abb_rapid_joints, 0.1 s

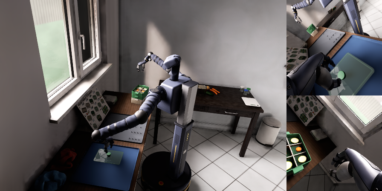R joints 88 32 -56 42 89 -84 -44, 706 -284 290, 0 0 -100, 61 79 0, 14, tips 15 32 125, 21 61 125, 4 61 126, -12 62 122, -28 63 109. L joints 89 117 -112 63 131 -94 -132, 102 675 78, 1 -1 -100, -31 95 -1, 27, tips 15 -17 124, 15 -76 125, 6 -43 74, -10 -40 66, -21 -39 59. Torso joints 679. Base. Camera -829 1375 1119, 59 -67 -45, -73 -68 5
T_ROB_R: MoveAbsJ [88.5,31.7,-55.6,42.2,89.4,-84.1,-43.5], vmax, fine, tool0;
T_ROB_R: g_MoveTo 13.6;
T_ROB_R: Set_thumb [15.2,32.4,124.5];
T_ROB_R: Set_index [21.0,60.9,124.8];
T_ROB_R: Set_middle [4.0,61.2,125.5];
T_ROB_R: Set_ring [-12.5,61.5,121.8];
T_ROB_R: Set_little [-27.6,63.2,109.5];
T_ROB_L: MoveAbsJ [88.7,117.4,-111.9,63.4,130.5,-94.4,-132.1], vmax, fine, tool0;
T_ROB_L: g_MoveTo 27.4;
T_ROB_L: Set_thumb [15.4,-17.2,124.2];
T_ROB_L: Set_index [15.3,-75.8,125.2];
T_ROB_L: Set_middle [6.3,-43.4,73.9];
T_ROB_L: Set_ring [-9.7,-40.2,66.0];
T_ROB_L: Set_little [-21.0,-39.2,59.2];
Set_torso [679.4];
Set_base [0.0,0.0,0.0];

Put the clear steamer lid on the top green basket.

T_ROB_R: g_MoveTo 13.3;
T_ROB_R: Set_thumb [15.1,32.8,124.0];
T_ROB_R: Set_middle [4.0,61.4,125.5];
T_ROB_R: Set_ring [-12.5,61.5,121.9];
T_ROB_R: Set_little [-27.5,63.2,109.5];
T_ROB_L: MoveAbsJ [88.8,116.8,-112.4,62.5,130.2,-94.3,-132.6], vmax, fine, tool0;
T_ROB_L: g_MoveTo 27.7;
T_ROB_L: Set_thumb [15.3,-16.5,124.3];
T_ROB_L: Set_index [15.4,-75.6,125.2];
T_ROB_L: Set_middle [6.3,-43.5,73.7];
T_ROB_L: Set_ring [-9.8,-40.2,65.9];
T_ROB_L: Set_little [-21.5,-39.2,58.6];
